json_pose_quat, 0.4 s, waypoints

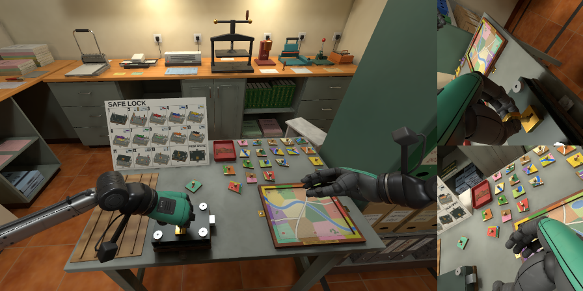R 399 -226 1030, 5 88 -48, 86 -28 -43, 50, tips 15 14 124, 21 79 125, 4 79 125, -13 79 122, -28 82 110. L 371 109 913, 32 4 -95, 6 100 6, 3, tips 15 -38 125, 20 -56 125, 5 -54 125, -13 -51 122, -28 -53 109. Base. Head 0 36. Camera 109 0 1396, 78 0 -63, 0 -100 0
{"right": {"position": [0.399, -0.226, 1.030], "rotation": [0.435, -0.753, -0.414, -0.270], "gripper": 0.050, "thumb": [0.015, 0.014, 0.124], "index": [0.021, 0.079, 0.125], "middle": [0.004, 0.079, 0.125], "ring": [-0.013, 0.079, 0.122], "little": [-0.028, 0.082, 0.110]}, "left": {"position": [0.371, 0.109, 0.913], "rotation": [0.160, 0.035, 0.986, 0.027], "gripper": 0.003, "thumb": [0.015, -0.038, 0.125], "index": [0.020, -0.056, 0.125], "middle": [0.005, -0.054, 0.125], "ring": [-0.013, -0.051, 0.122], "little": [-0.028, -0.053, 0.109]}, "base": [0.000, 0.000, 0.000], "head": [0.000, 0.628]}

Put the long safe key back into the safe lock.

{"right": {"ring": [-0.012, 0.080, 0.122], "little": [-0.027, 0.082, 0.110]}, "left": {"position": [0.372, 0.109, 0.911], "gripper": 0.000, "thumb": [0.014, -0.053, 0.119], "index": [0.020, -0.047, 0.121], "middle": [0.005, -0.047, 0.121], "ring": [-0.012, -0.050, 0.121]}, "head": [-0.001, 0.629]}
